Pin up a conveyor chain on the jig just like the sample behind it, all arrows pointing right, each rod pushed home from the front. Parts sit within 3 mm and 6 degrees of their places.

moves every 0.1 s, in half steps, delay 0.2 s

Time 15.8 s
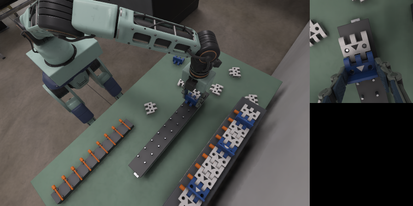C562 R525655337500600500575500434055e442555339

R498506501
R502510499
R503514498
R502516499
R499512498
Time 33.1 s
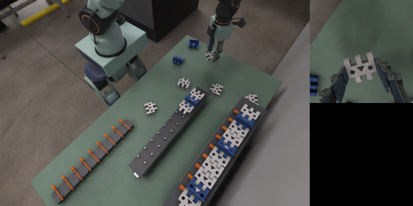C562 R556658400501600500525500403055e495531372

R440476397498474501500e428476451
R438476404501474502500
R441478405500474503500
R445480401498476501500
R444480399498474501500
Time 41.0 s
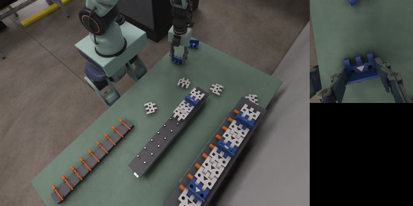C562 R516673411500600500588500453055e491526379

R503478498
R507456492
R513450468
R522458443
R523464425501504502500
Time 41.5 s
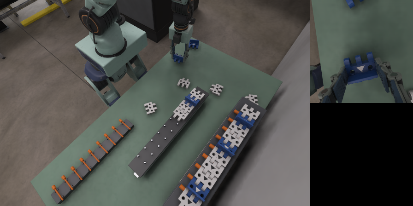C562 R517667410501600500588499453055e486523377

R516468415500506500500
R501470404499508498500
R491470392499510498500e433486461
R482468386500510500500
R476468385500510500500
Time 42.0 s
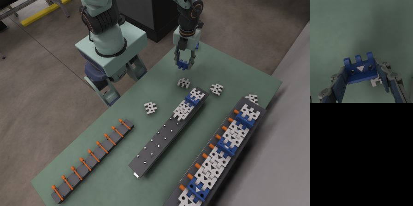C562 R521657387501600500586499449055e472519366

R467468387498510501500
R462468386498510501500
R464466389498510501500
R471468389498510501500
R478472391498510501500
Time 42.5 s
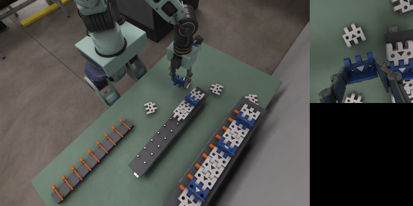C562 R512648356501600501580500441055e452516359

R483476388498510501500
R484484389498508501500e474522459
R486498395
R491524419
R496544448497502500500
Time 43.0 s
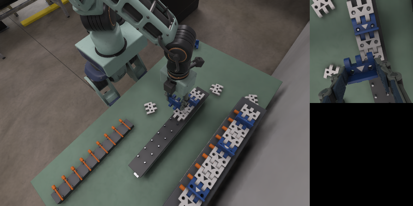C562 R507642325501600501575500434055e442518352

R499550476
R501542494
R501524502
R498510501
hold
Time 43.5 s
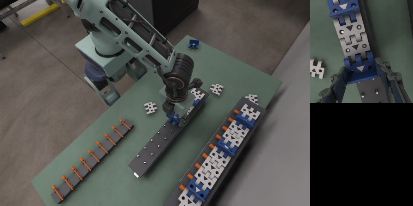C562 R505652316501600500575500434055e443526341

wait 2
R502502499
R500504497
R500506497
R500506500
R498506504
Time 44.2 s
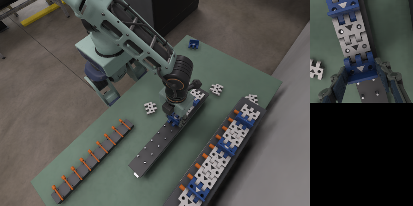C562 R505653315501600500575499434055e443526341

R495508504
R496514501
R500514497
R500516497
R500514500
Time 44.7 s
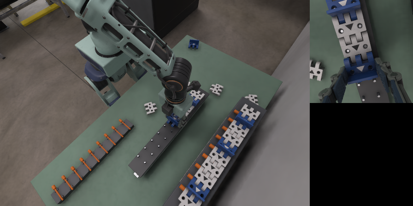C562 R505655315501600500575499434055e444527340

R500508500
hold
hold
R500504500500500500517
hold
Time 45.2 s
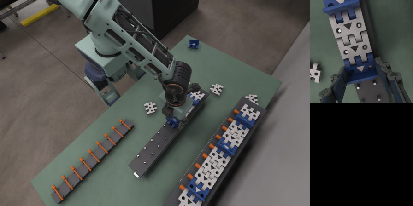C562 R505658315500600500575500434055e445528339

hold
hold
hold
hold
R501474502
R509450506500500500504
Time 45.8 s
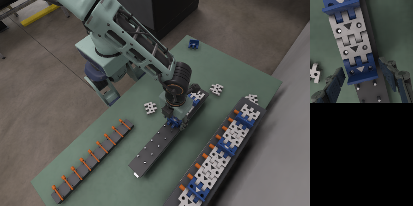C562 R505658315500600500575500434072e445529338

R531444524500504500500
R550456543500512500500
R568476554500534500500
R576492558500556500500
R579504561502568499500e566504515
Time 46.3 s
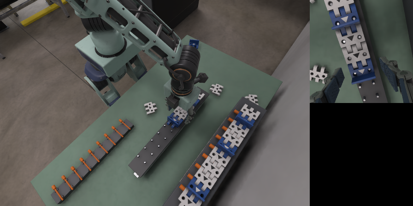C562 R511648320501600500572499431076e446524345

R577508562502570499500e565506516
R577508565500572500500e570508523
R578508567500572500500
R578510567500574500500
R577512565499572498500
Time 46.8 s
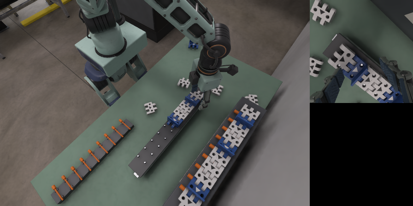C562 R532648337500600500519500402076e465524350

R576518568500568497500
R573526567500560497500
R562536556500538500500
R547542539500516500500
R527544520
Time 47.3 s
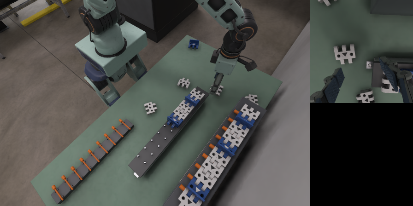C562 R554653355500600500455500411076e484529359

R509536506
R498524501500500497500
R497510502
hold
hold
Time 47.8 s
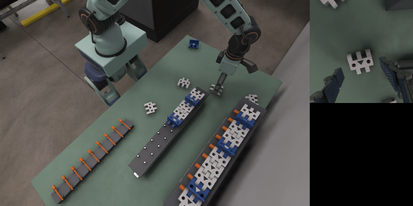C562 R560663361500600500448500414076e494536361

R498512501
R498524504
R500532503
R500532500
R499530498
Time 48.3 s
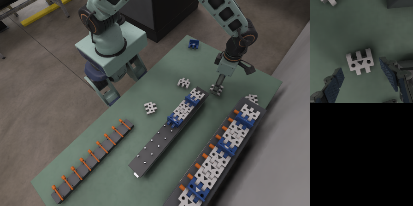C562 R560666362500600500448500414076e495537361

R499526498500500500468
R500514500
R500506500
hold
hold
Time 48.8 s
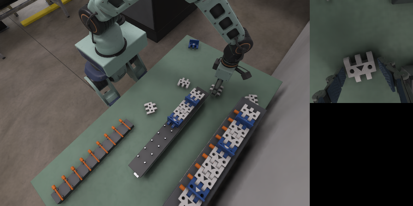C562 R560673361500600500448500414064e498541360

hold
R500476500e486488498
R498448497e472472499
R485418486e456454501
R471404474500496500500e438444501
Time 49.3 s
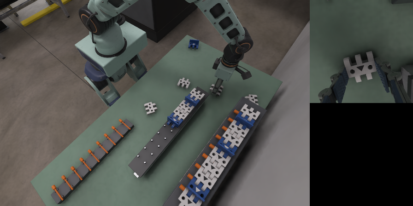C562 R560671361500600500448500414055e497540360

R451410455500480500500e426446491
R431426439501464502500e417452483
R419448426501446502500e416464475
R414466422501432502500e418476471
R411476422500428503500e420482473
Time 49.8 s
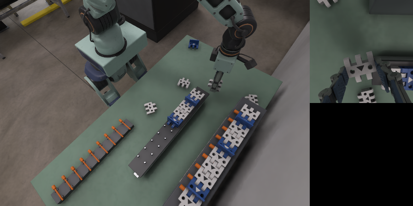C562 R549648352501600499461500408055e479526359

R409476419498426501500
R414478422500426500500
R416480425501426502500
R415482427500426503500
R409486426498430501500
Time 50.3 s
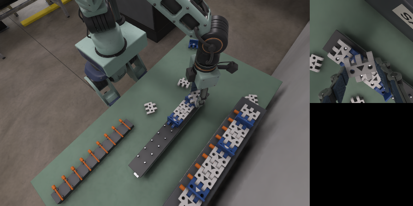C562 R525640331502600500528499404055e456520353

R412500426498446501500
R424520432500466500500e450516470
R447546450501484502500e471524462
R467560472498496501500e492526463
R486554491e504520475
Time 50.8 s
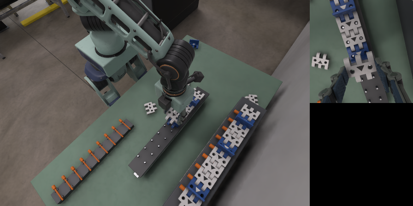C562 R502640311501600501573500432055e438521348

R496540501e510514483
R501524502e510508490
R503510500
R502502499500500500500
R500500500
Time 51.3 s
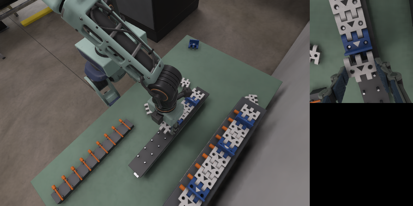C562 R497652307501600500575500434055e438526341

hold
hold
R504504499
R509508498
R507508500
R503506500
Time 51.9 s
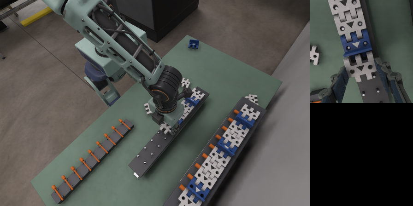C562 R498653307501600500575500434055e438526340

R498506504
R495506504
R497512502
R503514498
R503516498
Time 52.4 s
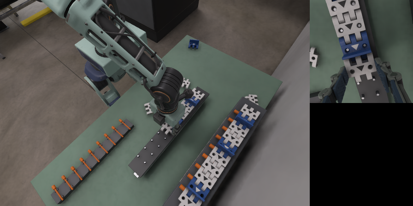C562 R498654308501600500575500433055e439527339

R499516498
R499510498
hold
hold
R500504500500500500517
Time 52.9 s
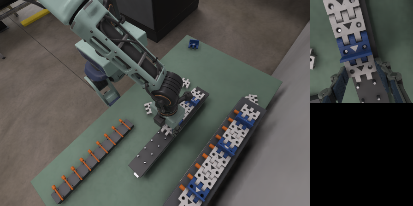C562 R498658307501600500575500434055e440529337

hold
R500502500
hold
hold
hold
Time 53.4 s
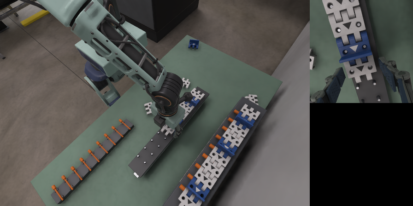C562 R498658307500600500575500434072e440529337

R501472502
R506442505500500500504
R531430522
R557438539500504500500
R578460557502512499500
